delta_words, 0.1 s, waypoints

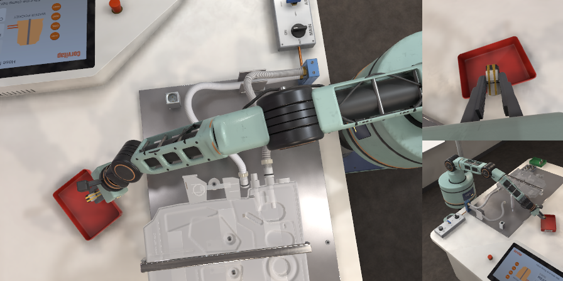R -328 995 -28, -60 70 -37, -52 1 85, 21. Camera 1056, -1 99 13, 100 1 0

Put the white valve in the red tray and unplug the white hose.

R left 8 down 22 near 19 tipnear 1 ccw 3 tipleft 2 close 21
